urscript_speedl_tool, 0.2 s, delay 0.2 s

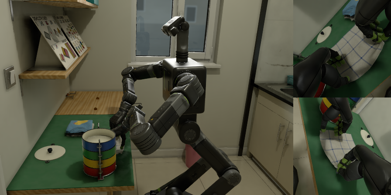R -143 665 1333, 0 100 0, -64 0 -77, 0, tips 15 39 123, 19 51 125, 5 46 125, -12 47 122, -28 49 109. L -141 669 1193, 0 100 0, 99 0 -12, 38, tips 15 -20 125, 21 -73 126, 4 -73 125, -13 -74 122, -28 -76 109. Base. Camera 700, 1 31 95, 100 -3 0

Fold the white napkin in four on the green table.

speedl(in_tool([-0.002, -0.001, 0.000, 0.00, 0.00, 0.00]), a=5) # right
rq_move(255) # right
set_thumb([0.000, 0.000, 0.000]) # right
set_index([0.000, 0.000, 0.000]) # right
set_middle([0.000, 0.000, 0.000]) # right
set_ring([0.000, 0.000, 0.000]) # right
set_little([0.000, 0.000, 0.000]) # right
speedl(in_tool([-0.001, -0.003, 0.020, 0.00, -0.01, -0.08]), a=5) # left
rq_move(155) # left
set_thumb([0.000, 0.000, 0.000]) # left
set_index([0.000, 0.000, 0.000]) # left
set_middle([0.000, 0.000, 0.000]) # left
set_ring([0.000, 0.000, 0.000]) # left
set_little([0.000, 0.000, 0.000]) # left
set_base([0.000, 0.000, 0.00])
